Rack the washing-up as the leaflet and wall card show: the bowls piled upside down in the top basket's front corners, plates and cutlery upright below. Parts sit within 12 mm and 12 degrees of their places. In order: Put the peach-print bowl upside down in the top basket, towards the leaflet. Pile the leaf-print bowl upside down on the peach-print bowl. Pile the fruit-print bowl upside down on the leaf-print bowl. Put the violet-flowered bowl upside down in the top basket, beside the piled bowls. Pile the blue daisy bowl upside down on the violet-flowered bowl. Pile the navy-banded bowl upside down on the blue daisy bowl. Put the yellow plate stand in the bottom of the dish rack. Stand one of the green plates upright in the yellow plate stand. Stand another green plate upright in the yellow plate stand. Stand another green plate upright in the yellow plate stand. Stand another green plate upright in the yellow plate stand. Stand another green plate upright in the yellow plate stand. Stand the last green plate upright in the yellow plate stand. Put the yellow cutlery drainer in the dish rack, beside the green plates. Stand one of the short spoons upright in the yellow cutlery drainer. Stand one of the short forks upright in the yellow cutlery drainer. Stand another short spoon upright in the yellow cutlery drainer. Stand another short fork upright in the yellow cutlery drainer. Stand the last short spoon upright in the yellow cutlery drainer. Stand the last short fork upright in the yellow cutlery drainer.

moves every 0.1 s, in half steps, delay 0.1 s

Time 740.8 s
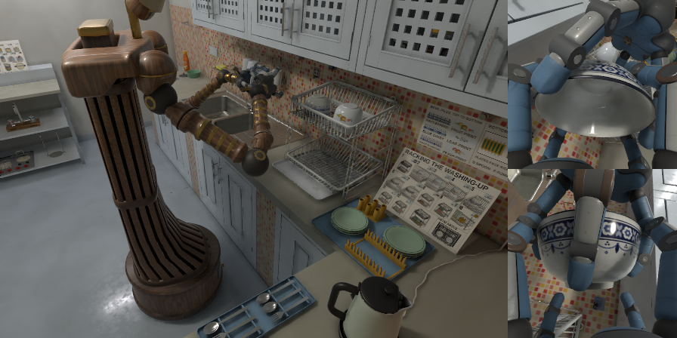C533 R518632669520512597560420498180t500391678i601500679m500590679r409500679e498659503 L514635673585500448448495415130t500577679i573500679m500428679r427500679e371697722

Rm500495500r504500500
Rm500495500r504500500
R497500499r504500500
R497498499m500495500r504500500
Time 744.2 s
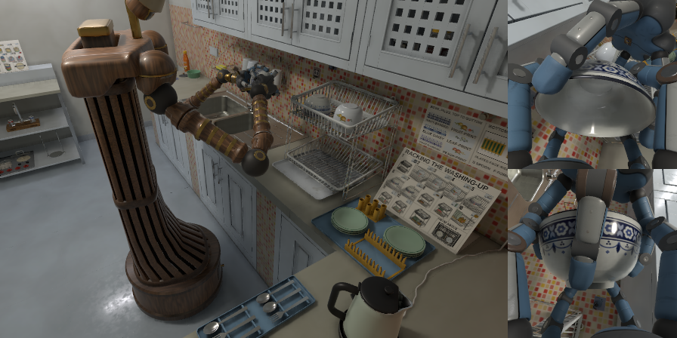C533 R518632669519513597560420498133t500390678i602500679m500543679r455500679e499659503 L514635673585501448448496415130t500577679i573500679m500428679r427500679e371696722

Rm500495500r506500500
Rm500498500r501500499
Rt500526502i484500503m499488495r513500495
Rt500537502i468500504m499475488r526500488 Li476502497m502522498r524505497
Rt500542502i457500503m500467483r534500484
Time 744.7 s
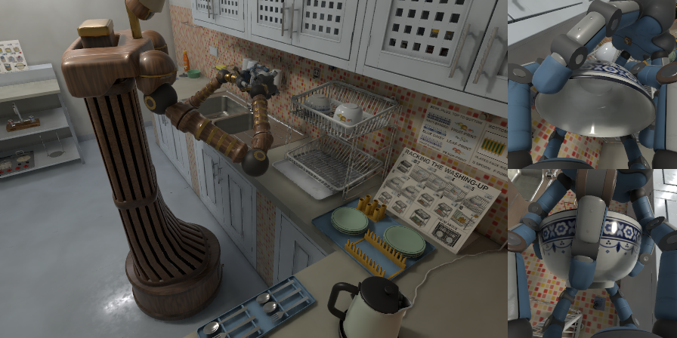C533 R518632669520513597560420498126t500394678i601501679m500540679r459501679e498660503 L514635673585500448448495415130t500577679i573500678m500428678r427500679e371697722

Rt500537503m500466483r532497485
Rt500534503i460498503
Rt500533503i463498503m501468485r531496485
L497498499500500500500
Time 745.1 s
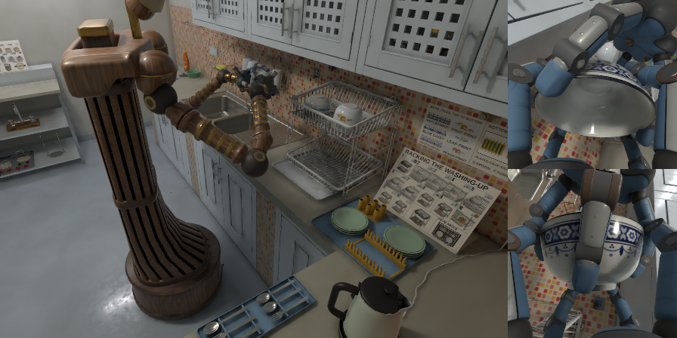C533 R518633669520512597560420498123t500398677i599502679m500541679r460503678e498660503 L514635673586500448448495414130t500577679i573500679m500428679r427500679e371697722

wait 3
Lt500485499i477503497m502520498r522504497
Ri464500503m502468484r530496486 Lt500493500i489501499m501510499r511502499
Lt500501500i500500501m500500501r500500501
Rm502469485 Li501500500m500499500r499500500
Rr529496486 Lt500501500i501500500m500499500r498500500
Lt500501500i501500500m500499500r498500500
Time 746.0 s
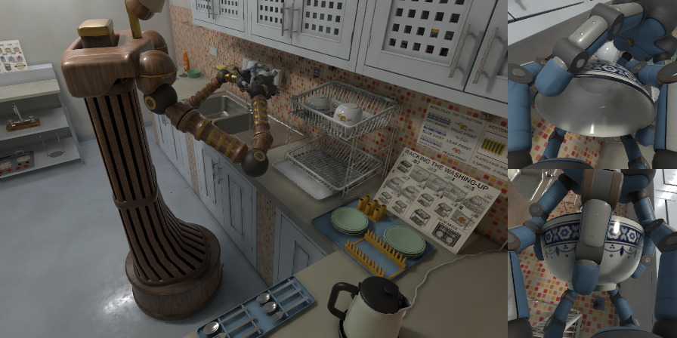C533 R518632669520512597560420498123t500398677i599503679m500541679r460503678e498660503 L514635673586500449449495414135t500580679i576500679m500425679r425500679e371697722

Lt500503500i502500500m500498500r497500500
Lt500509500i511500500m500488500r490500500
Lt500517500i518500499m499480499r485500500
Lt500516500i520500499m500480499r481500500
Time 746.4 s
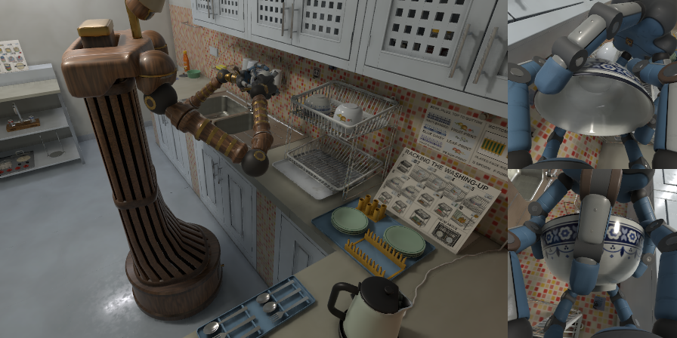C533 R518632669520512597560420498123t500399677i599503679m500542679r460503678e498660503 L514635673586500448448495414154t500589679i585500679m500415679r416500679e371697722

Li515500500m500484500r484500500
Ri464500503m503468485 Lt500504500m500492500
hold
hold
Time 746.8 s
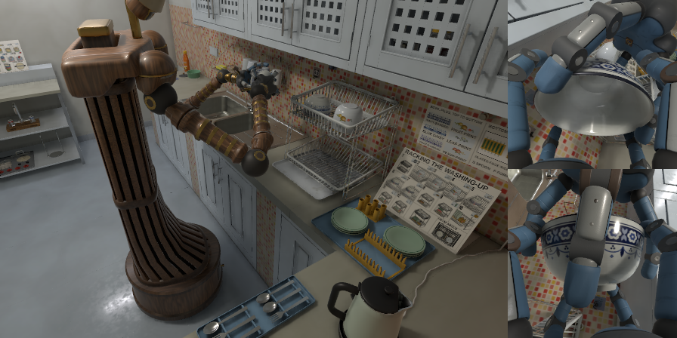C533 R518632669520512597560420498123t500399677i599503679m500542679r460504678e498660503 L514635673586500448448495414180t500599679i600500679m500400679r401500679e371697722

hold
Li499500500
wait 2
Ri465501503m504468485r529496487 L499496498502502499500
L499494498
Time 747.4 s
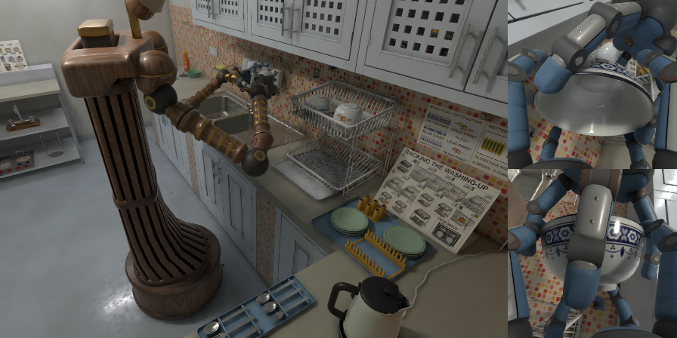C533 R518632669520512597560420498123t500399677i599504679m500542679r460504678e498660503 L514635673585501448448495415180t500600679i599500679m500400679r401500679e371696723

hold
R498492471496500495500 L484498508
R500482430486504486500 L463496520
R509470414478506480500 L446496526
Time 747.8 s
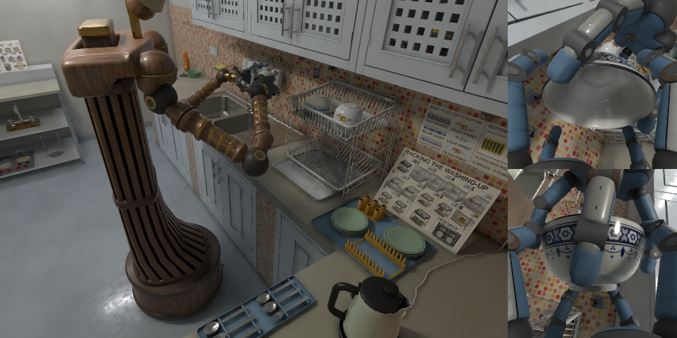C533 R519631662522516596556417501123t500399677i599504679m500542679r460504679e498655496 L511634675585501448448495415183t500603678i599500679m500400679r401500679e368697722

R519460423473504478500i466501503r529496487e520366427 L443496531e450504491
R528456437471500479500e523338434 L445500537t500491502e450500492
R532454448471502479500e516338451 L446502532m500501500e454502491
R534454454470502477500e507348466 L471524515506504506500t500495500i495500500m500505500r504500500e472494506
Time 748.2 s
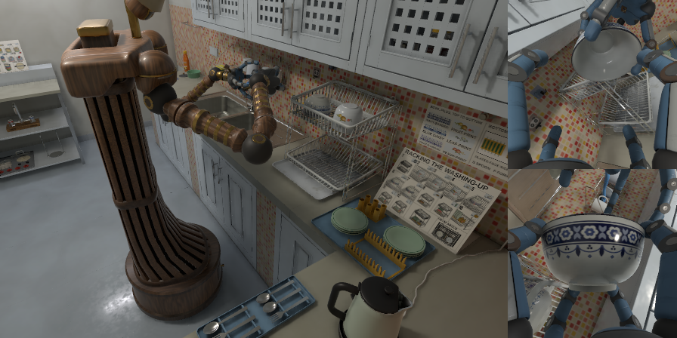C533 R525623647529531591541411517123t500399677i599504679m500542679r460504679e501625482 L498634682586500448448496415179t500599679i599500679m500400679r401500679e356698718

R532454454470502477500e497360474 L510556486514506516500m500506500e504480528
R532464452470504477500i465501503m505467484r529497487e490378478 L533580469519508523500t500491500i490500500r510500500e524472542
R529474451472506476500e485398482 L536588464522508524500t500497500i495500500m500505500r504500500e530472542
R522482456474506475500e483414487 L529590468522506524500t500493500i491500500m500510500r508500500e531472540
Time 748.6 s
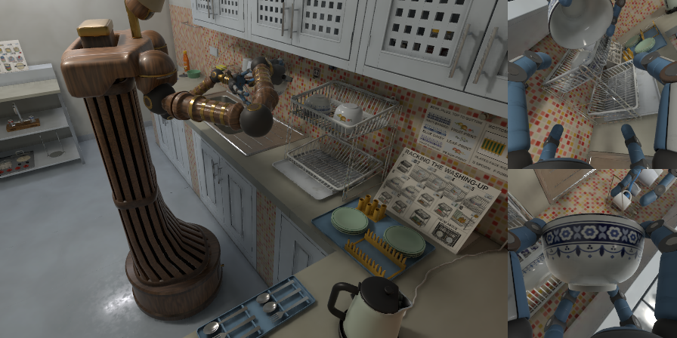C533 R532616637538544581525410537123t500400677i599504679m500542679r460504679e499598477 L503651677581519445444499417166t500591679i591500679m500406679r409500679e359694725

R515490458474506475500i467502503e485430493 L524590472522504526500t500493500i495500500m500511500
R509498461473508474500e488444496 L520592478524502525500t500492500i490500500m500512500r510500500
R507508461475508473500e489454498 L517594483526500525500t500493500i495500500m500505500r511500500
R505516462477508472500e489460500 L515594488526498525500t500494500i491500500m500508500r511500500
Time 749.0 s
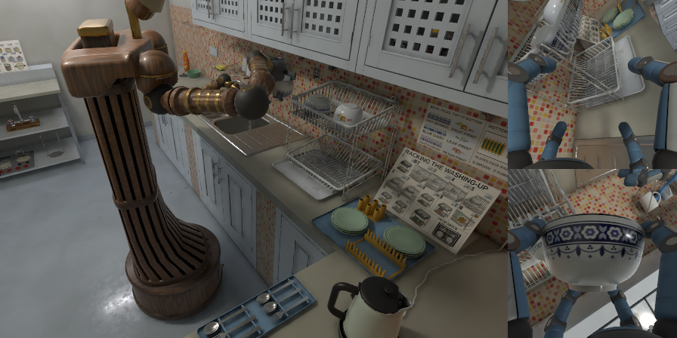C533 R536616627552550569510416553123t500400677i599505679m500542679r460504679e495585475 L509673673574543449442503418145t500583679i583500679m500419679r417500679e365689731

R505518462477508472500e492466503 L512590493528496524500t500494500i489500500r511500500
R505518462476508475500 L513588500528492524500t500493500i488500500m500511500r511500500
R503516463476508475500 L514584503529490521500t500493500i488500500m500512500r510500500
R503518463475508473500 L511578513530488519500t500493500i488500500m500512500r512500500
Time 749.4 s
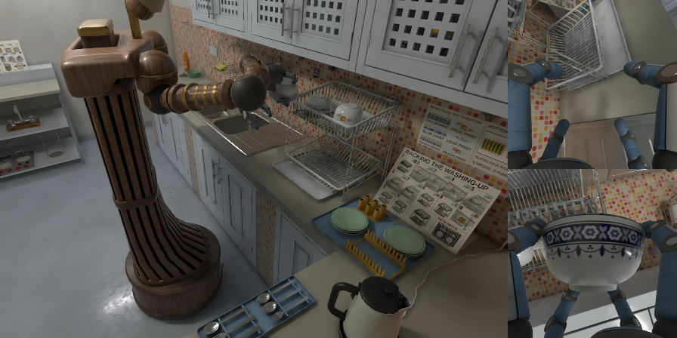C533 R538621619566549557496426568123t500400677i600505679m500542679r460504679e493578475 L512694673567565464445510417127t500575679i571500679m500428679r430500679e374686734

R504518464475508473500 L508570527531486514500t500493500i495500500m500511500r505500500e534492505
R501512474482508481500 L503548525522490509500t500489500i495500500m500505500r505500500e520494503
R498502490493504492500 L500518511511494502500t500499500m500501500e511498502
R497498499i467503503m506466484 L496502501t500496500i490500499m500507499r510500499e507500502
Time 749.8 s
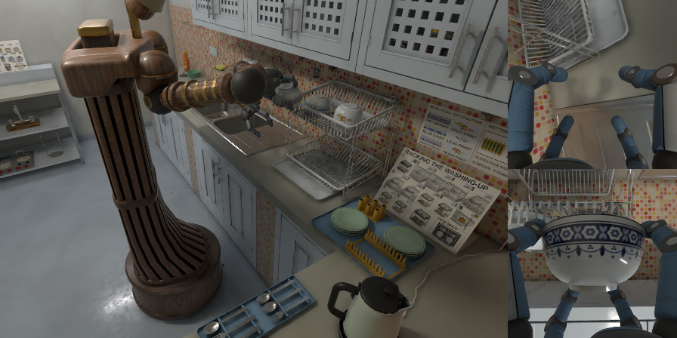C533 R540624613575545548489437577123t500400677i600505679m500542679r461505679e493575476 L513706678564574480450520416109t500566679i564500679m500437679r437500679e378685734

Lt500498500i498500500m500502500r502500500e506500500
Rr528497488 Lt500495500i499500500
Lt500499500i501500500m500500501r499500500
Lt500494499i491500498m500509498r508500498
R498500501 L498498501t500498500i501500500m500499500r499500500
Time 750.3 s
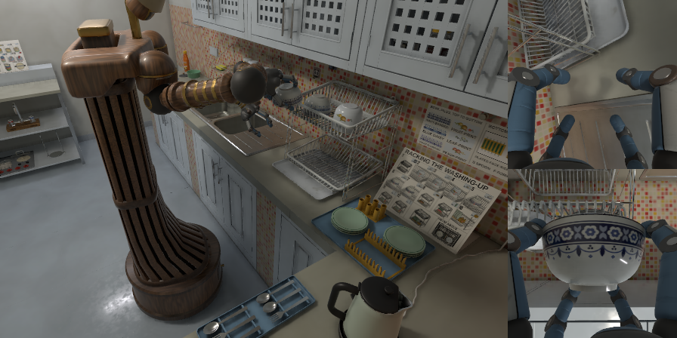C533 R540624613575545548489437577123t500400677i600505679m501542679r461505679e493575477 L513705678564574480450521416104t500563679i560500679m500440679r440500679e378686734

hold
hold
hold
hold
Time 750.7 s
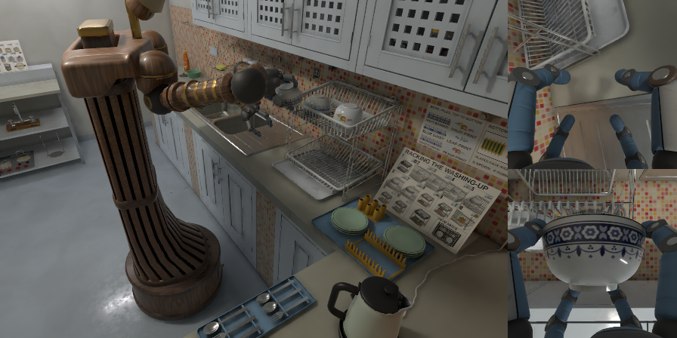C533 R540624613575545548489437577123t500400677i600505679m501542679r461505679e494575477 L513705678565574480450521416102t500561679i561500679m500439679r439500679e378686734

R527490516504500492500i467504503m505466483r527497487e516516515 L500518523513492500500t500497500i497500500m500503500r504500500
R557482535509500484500e530534530 L503534548525484499500t500492500i492500500m500508500r508500500
R569482543509500484500e534540535 L503530561528482494500t500499500i499500500m500501500r502500500
R566480542510500486500e531538531 L501512568528482488500t500495499i493500499m500507499r507500499
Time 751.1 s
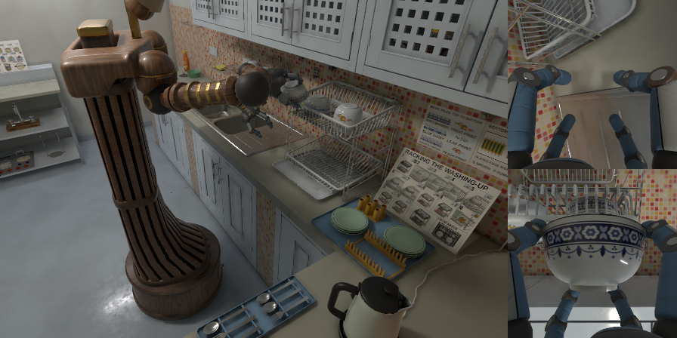C533 R551621619579537550484434574123t500400677i600505679m501543679r461505679e498580482 L514711687567574497459534415092t500556679i556500679m500444679r444500679e377687733

R559480538509500488500e527530533 L497494569527484482500t500498500i498500500m500502500r502500500
R553482536507500489500e525524533 L490482567526486478500t500491500i492500500m500508500r508500500
R552490532504500492500e523520534 L483472566525488474500t500489500i489500500m500511500r511500500
R553498530e522520530 L481464560522490473500t500488500i489500500m500511500r512500500
